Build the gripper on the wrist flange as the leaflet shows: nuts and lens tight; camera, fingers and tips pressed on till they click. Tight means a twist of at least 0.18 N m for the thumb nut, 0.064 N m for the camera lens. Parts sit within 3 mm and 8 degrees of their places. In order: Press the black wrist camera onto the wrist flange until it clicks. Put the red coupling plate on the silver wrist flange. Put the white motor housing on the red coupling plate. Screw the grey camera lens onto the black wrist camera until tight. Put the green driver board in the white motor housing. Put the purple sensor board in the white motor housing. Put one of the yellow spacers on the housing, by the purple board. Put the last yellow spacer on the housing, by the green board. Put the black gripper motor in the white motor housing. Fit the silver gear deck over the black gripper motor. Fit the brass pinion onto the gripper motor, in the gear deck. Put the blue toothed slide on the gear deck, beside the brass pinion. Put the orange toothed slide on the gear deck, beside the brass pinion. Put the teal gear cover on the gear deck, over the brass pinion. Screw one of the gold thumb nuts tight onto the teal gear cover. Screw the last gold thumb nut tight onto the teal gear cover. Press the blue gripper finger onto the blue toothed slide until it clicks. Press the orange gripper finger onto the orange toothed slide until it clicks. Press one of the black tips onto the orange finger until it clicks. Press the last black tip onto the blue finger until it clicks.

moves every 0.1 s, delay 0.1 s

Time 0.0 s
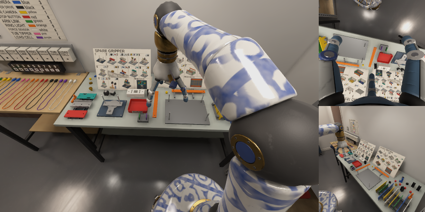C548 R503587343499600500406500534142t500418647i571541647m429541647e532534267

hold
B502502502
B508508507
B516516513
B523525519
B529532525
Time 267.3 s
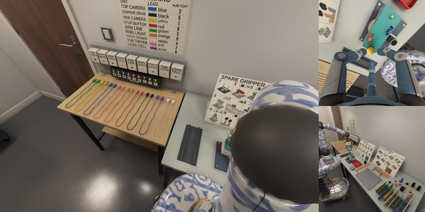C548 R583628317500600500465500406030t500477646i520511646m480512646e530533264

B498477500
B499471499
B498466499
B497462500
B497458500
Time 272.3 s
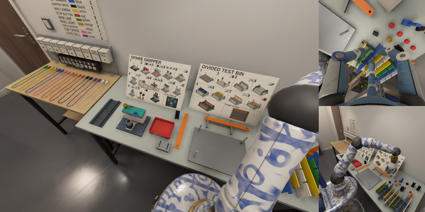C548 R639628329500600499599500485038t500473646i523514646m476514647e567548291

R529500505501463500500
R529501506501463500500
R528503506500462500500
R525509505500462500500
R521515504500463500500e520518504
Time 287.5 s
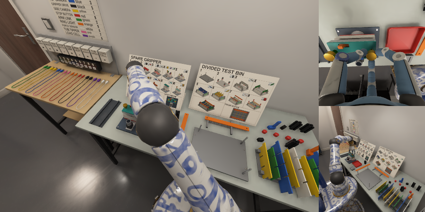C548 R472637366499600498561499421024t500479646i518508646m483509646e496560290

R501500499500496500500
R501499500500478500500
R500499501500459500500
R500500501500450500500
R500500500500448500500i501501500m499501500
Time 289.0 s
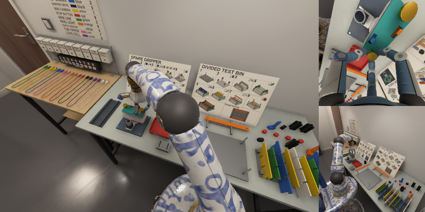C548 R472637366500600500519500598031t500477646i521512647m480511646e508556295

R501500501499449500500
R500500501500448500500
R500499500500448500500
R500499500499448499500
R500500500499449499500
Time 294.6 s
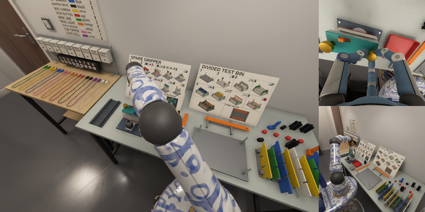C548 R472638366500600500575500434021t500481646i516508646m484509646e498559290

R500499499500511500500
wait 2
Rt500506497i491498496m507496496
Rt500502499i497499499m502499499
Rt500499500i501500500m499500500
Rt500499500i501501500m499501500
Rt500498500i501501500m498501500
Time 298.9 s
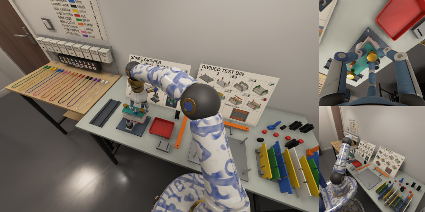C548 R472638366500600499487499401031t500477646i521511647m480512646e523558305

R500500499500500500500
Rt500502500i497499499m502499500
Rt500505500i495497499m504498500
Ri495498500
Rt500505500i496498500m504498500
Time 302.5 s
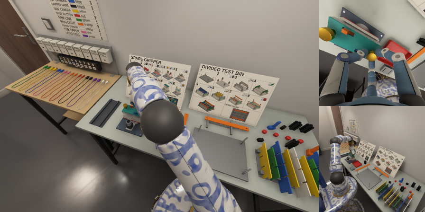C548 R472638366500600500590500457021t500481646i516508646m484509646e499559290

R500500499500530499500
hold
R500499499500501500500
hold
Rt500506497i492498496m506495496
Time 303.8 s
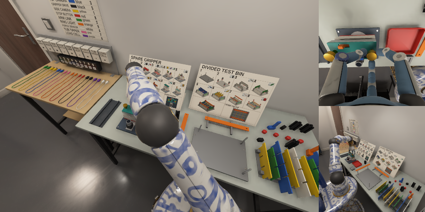C548 R472638366500600500562500421028t500478647i518510646m481511646e496560289

R501500500500479500500
R501500500499459500500t500499500
R501500500499450500500
R500499501500448500500
R500499500500448500500
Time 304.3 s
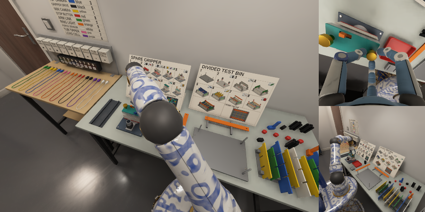C548 R472638366500600499592499461031t500476647i520511647m480512646e499559291

R500500500499448500500e506499503
R500500500499448500500
R500500501500449500500
R500499500500449500500
R500499500499448500500
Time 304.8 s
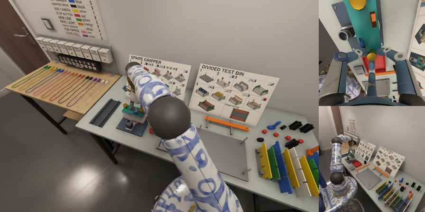C548 R472638366501600500583500555031t500476647i520511647m480512646e503557293

R501500500499448500500
R501500500499448500500
R500500500499448500500
R499500500499448500500
R500499500499449500500
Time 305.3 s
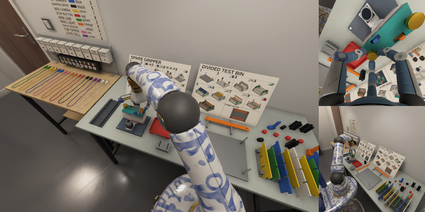C548 R472638366500600500500500600031t500476647i520511647m480512646e509556296

R500499500500449500500
R501500500500448500500
R501500500499448500500
R500500500499448500500
R500500500499448500500
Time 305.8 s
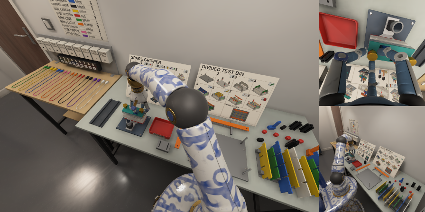C548 R472638366500600500417500556031t500476647i520511647m480512646e514556298

R500500500500449500500
R500500501500449500500
R500499500500449499500
R500500500499448499500e505502504
R500500500499448500500
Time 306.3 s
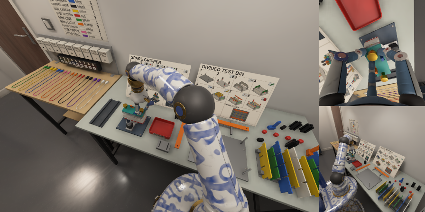C548 R472638366500600500411500453031t500476647i520511647m480512646e519557302

R500500500499449500500
R501500500500448500500
R501500500500451500500
R500500500500470500500
R500500500500490500500
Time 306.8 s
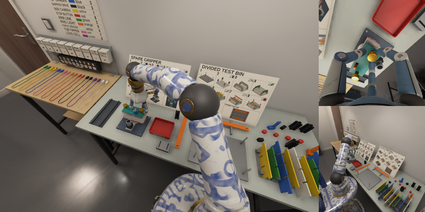C548 R472638366500600500478500402031t500476647i520511647m480512646e522558304

hold
hold
Rt500503500i498499500m502499500
Rt500508500i496498500m504498500
Rt500505500i496498500
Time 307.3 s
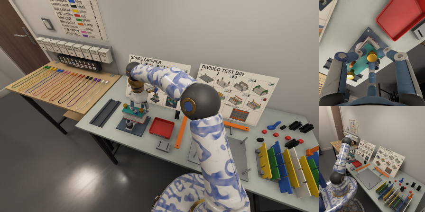C548 R472638366500600500487500401029t500478647i520511647m481511647e523558305

Rt500505500i496498500m499500500
Rt500501500i496498500m499500500
Rt500504498i496498498m506497498
Rt500510495i488493493m515491493
Rt500515493i482489489m521488489
R500499500500503500500t500515493m520488489
R500499500500521500500t500514493
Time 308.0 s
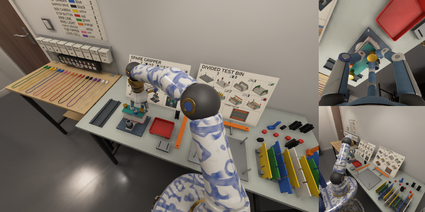C548 R472638366500600500486500401020t500484646i515508646m483510646e523558305

R500499499500541500500i482491490
R500499499501550500500t500515492i480491488m520487488
R500499500501552500500t500517491i478489486m522486486
R500499500501552500500t500519490i475488484m524484484
R500499500500552500500t500520489i474487483m525484483
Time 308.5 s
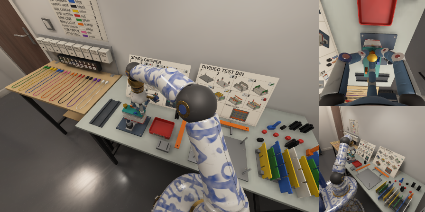C548 R472638366500600500419500441019t500484646i516508646m484511646e520557302

R500498500500552500500i474488483
R499498501501552500500m525483483
R499498501501552500500
R500498501501552501500
R500498501501552501500e489499492
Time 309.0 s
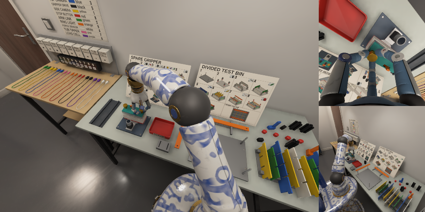C548 R472638366501600499406501534019t500484646i516508646m484510646e515556300

R500498501501552500500
R500498502501552500500
R500498502501551500500
R501498501501551500500
R501498501501552500500i473490483m524483483
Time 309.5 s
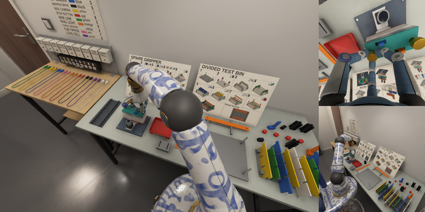C548 R472638366500600499475501597019t500484646i516507646m484510646e510556296

R501498502501553500500
R501498501501552500500
R502498501501552500500
R502498501501552500500
R502498501501552499500i472491483m522481483
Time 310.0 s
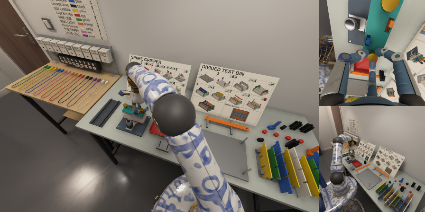C548 R472638366500600499574501567019t500484646i517506646m485511646e505557293

R502498501501553499500
R502498501501553500500i471493483
R502498500501552500500i470495483m521479483
R502498500500552500500i469497483m519477484
R502498500500553500500i468498483m517475484e488505495
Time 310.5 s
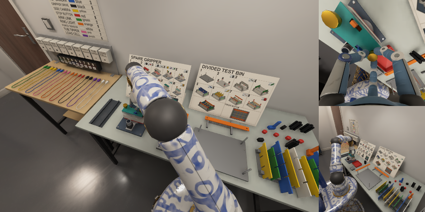C548 R472638366500600499597500477019t500484646i518502645m488515646e500558291

R502498499500553499500i468500483m516473483
R502498498501549499500t501520489i470504485m515470483
R501497497500531499500t501520488i471508486m513467482
R500497497500512500500t501520489i473511488m511465483
Rt501520489i474513489
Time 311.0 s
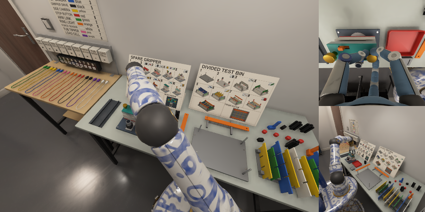C548 R472638366500600499562499422017t500485646i513496643m490518645e496561289

hold
Rt501515492i480509492m510473488
Rt500505498i495501498m505492497
Rt500499500i501500500m499500500
Rt500499500i501502500m498500500
Rt500499499i500503500m497500500
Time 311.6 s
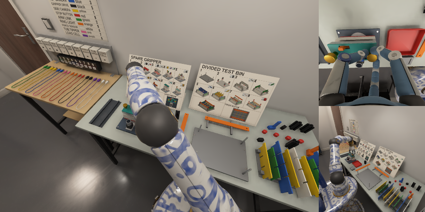C548 R472638366500600500561500421022t500482647i516495644m491519645e496560290

R500499498t500499499i500503500m497501500
Rt500497499i503506500m495501500
Rt500496500i506508501m494497501
Rt500496500i504514502m494494501
Rt500498501i501512502m495494501
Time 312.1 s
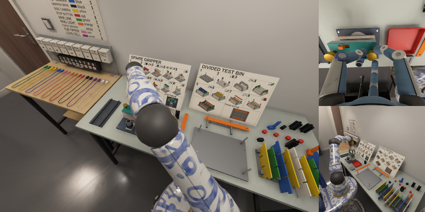C548 R472638366500600500561500421029t500478646i522502645m484517646e496560289

R500499500i499507502
R500493500i499502501
R500486500i499500500
R501478500
R501475500m499499500
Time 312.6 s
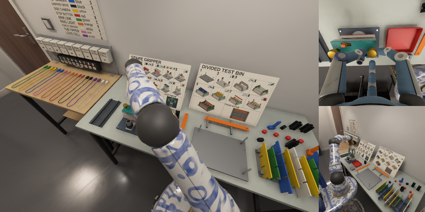C548 R472634366500600500561500421032t500476647i521512647m480512646e496559289

R500483500
R500494499
hold
hold
B500499500
B501490500
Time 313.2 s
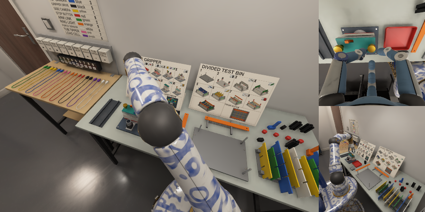C548 R472628366500600500561500421032t500476647i521512646m480511646e498558289

B501476500
R503498500500500500500 B502465500
B502465500
B502476500
hold
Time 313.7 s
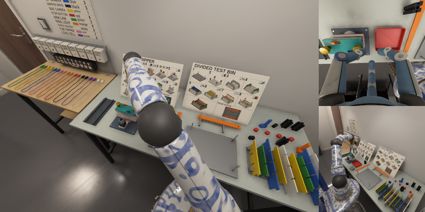C548 R472628366500600500561500421032t500476647i521512646m480511646e497559289

hold
hold
hold
hold
hold
